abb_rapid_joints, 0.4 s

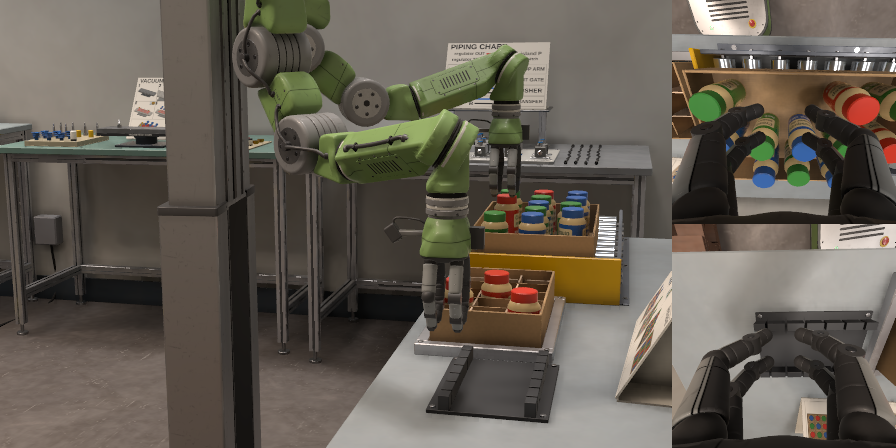R joints 41 -13 38 76 136 126 10, 363 -441 62, 0 -1 -100, 9 100 0, 24, tips 19 -20 146, 18 20 146, -18 20 146, -18 -20 147. L joints 17 -22 60 71 127 139 14, 437 303 136, 0 -1 -100, 11 99 -1, 44, tips 19 30 146, 18 -30 146, -18 -30 146, -18 30 146. Torso joints 848. Base. Camera 454 -1881 474, -17 97 -19, 99 17 -1
T_ROB_R: MoveAbsJ [40.7,-13.4,38.1,76.5,135.7,125.6,10.3], vmax, fine, tool0;
T_ROB_R: g_MoveTo 23.7;
T_ROB_R: Set_thumb [18.5,-19.9,146.4];
T_ROB_R: Set_index [18.4,19.9,146.2];
T_ROB_R: Set_middle [-18.4,19.5,146.2];
T_ROB_R: Set_ring [-18.4,-20.3,146.6];
T_ROB_L: MoveAbsJ [17.1,-21.5,59.6,70.5,127.3,139.2,13.6], vmax, fine, tool0;
T_ROB_L: g_MoveTo 44.5;
T_ROB_L: Set_thumb [18.8,30.2,146.0];
T_ROB_L: Set_index [18.4,-30.2,146.0];
T_ROB_L: Set_middle [-18.4,-29.9,146.2];
T_ROB_L: Set_ring [-18.4,30.3,146.4];
Set_torso [847.5];
Set_base [0.0,0.0,0.0];

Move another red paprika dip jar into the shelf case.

T_ROB_R: g_MoveTo 24.2;
T_ROB_R: Set_thumb [18.5,-19.5,146.1];
T_ROB_R: Set_index [18.4,20.1,146.2];
T_ROB_R: Set_middle [-18.4,19.8,146.3];
T_ROB_R: Set_ring [-18.4,-20.6,145.8];
T_ROB_L: MoveAbsJ [29.1,-13.7,59.9,60.3,129.5,135.3,4.7], vmax, fine, tool0;
T_ROB_L: g_MoveTo 44.4;
T_ROB_L: Set_thumb [18.8,30.3,146.0];
T_ROB_L: Set_index [18.4,-30.0,146.0];
T_ROB_L: Set_middle [-18.4,-29.7,146.2];
T_ROB_L: Set_ring [-18.4,30.1,146.3];
